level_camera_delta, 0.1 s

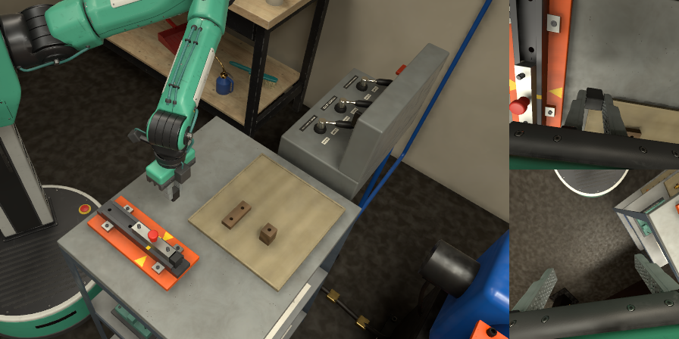R -522 728 445, 0 100 0, 89 0 46, 110. L -101 888 642, 1 100 1, 61 -1 79, 23. Camera 990, 8 77 63, 99 -11 0

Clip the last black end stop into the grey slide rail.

R500500500500500500500 L451500494500500501477
